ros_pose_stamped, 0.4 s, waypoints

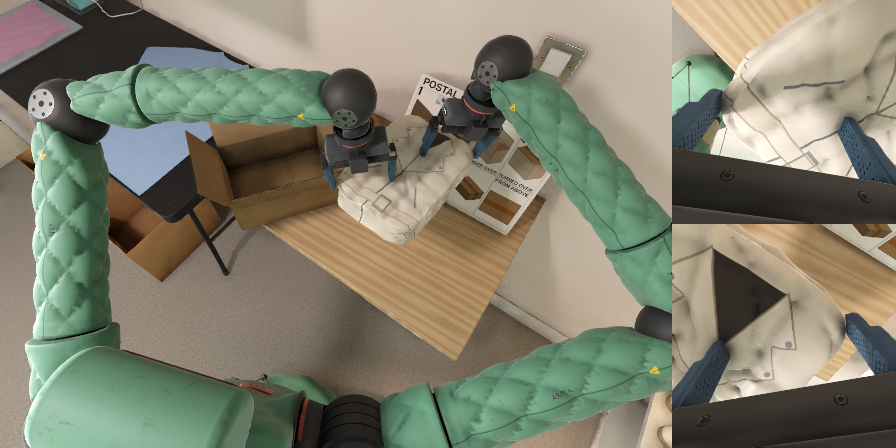R 642 -412 1119, -2 14 -99, 15 -98 -15, 110. L 553 -226 1120, 1 -14 -99, 15 -98 14, 110. Camera 119 -226 1703, 48 6 -87, 9 -100 -2
right_pose: {position: {x: 0.6419, y: -0.4118, z: 1.1195}, orientation: {x: -0.995, y: -0.073, z: 0.003, w: 0.073}}
right_gripper: {position: 0.1100}
left_pose: {position: {x: 0.5526, y: -0.2263, z: 1.1196}, orientation: {x: 0.995, y: 0.075, z: 0.002, w: 0.071}}
left_gripper: {position: 0.1100}

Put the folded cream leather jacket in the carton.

right_pose: {position: {x: 0.6647, y: -0.3266, z: 1.1194}, orientation: {x: -0.997, y: -0.009, z: -0.001, w: 0.076}}
right_gripper: {position: 0.1095}
left_pose: {position: {x: 0.6030, y: -0.1424, z: 1.1201}, orientation: {x: 0.997, y: 0.009, z: 0.002, w: 0.076}}
left_gripper: {position: 0.1084}
